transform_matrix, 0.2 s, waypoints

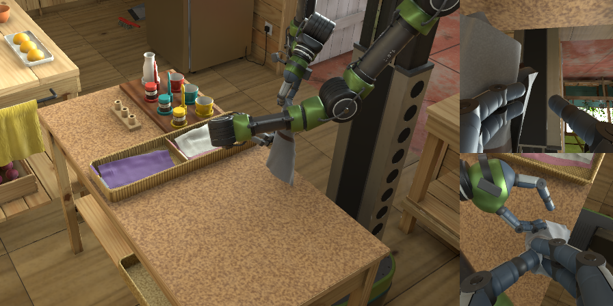R 329 -22 312, 18 -14 -97, -90 -43 -10, 0, tips 0 -4 142, 12 3 144, -12 4 145. L 347 -65 172, -85 12 -51, -17 -98 5, 26, tips 0 22 145, 12 -21 147, -12 -21 147. Base. Camera 1273 999 1183, -47 -63 -61, -82 57 3
right matrix: 0.406 -0.895 0.182 0.329 -0.890 -0.433 -0.144 -0.022 0.208 -0.103 -0.973 0.312; gripper: 0.000; thumb: 0.000 -0.004 0.142; index: 0.012 0.003 0.144; middle: -0.012 0.004 0.145
left matrix: 0.500 -0.171 -0.849 0.347 -0.134 -0.984 0.120 -0.065 -0.855 0.054 -0.515 0.172; gripper: 0.026; thumb: 0.000 0.022 0.145; index: 0.012 -0.021 0.147; middle: -0.012 -0.021 0.147
base: 0.000 0.000 0.000

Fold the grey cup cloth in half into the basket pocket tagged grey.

right matrix: 0.407 -0.895 0.182 0.328 -0.890 -0.434 -0.144 -0.022 0.208 -0.103 -0.973 0.312; thumb: 0.000 0.009 0.135; index: 0.012 -0.007 0.139; middle: -0.012 -0.007 0.139
left matrix: 0.500 -0.159 -0.851 0.330 -0.129 -0.986 0.108 -0.066 -0.856 0.056 -0.513 0.168; gripper: 0.024; index: 0.012 -0.020 0.147
base: 0.000 0.000 -0.001
